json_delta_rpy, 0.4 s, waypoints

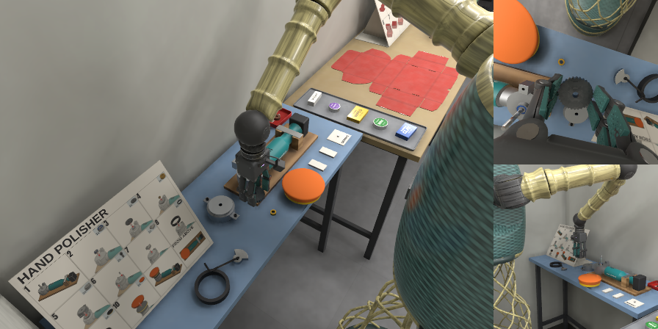R 576 -18 139, 0 0 -100, 0 100 0, 57. Base. Camera 162 527 929, 44 -55 -71, -80 -59 -4

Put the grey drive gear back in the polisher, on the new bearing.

{"arm": {"position": {"x": 95.8, "y": -105.7, "z": 30.4}, "rotation": {"roll": -0.1, "pitch": 0.0, "yaw": -0.1}, "grip": 0.42}}
